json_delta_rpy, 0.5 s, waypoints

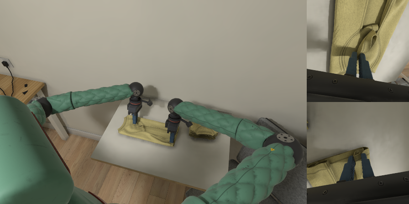R 660 -97 29, -34 -4 -94, -93 -10 34, 17. L 697 151 34, -34 -3 -94, -93 -9 34, 7. Base. Camera 47 -284 1017, 62 29 -73, 38 -92 -4

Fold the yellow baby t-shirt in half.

{"right": {"position": {"x": 9.1, "y": 0.4, "z": 1.0}, "rotation": {"roll": 1.8, "pitch": -14.7, "yaw": -0.2}, "grip": 0.21}, "left": {"position": {"x": 9.4, "y": 0.5, "z": -0.6}, "rotation": {"roll": 1.3, "pitch": -14.7, "yaw": -0.1}, "grip": 0.21}, "base": {"forward": 0.0, "left": 0.2, "turn_left": 0.0}}
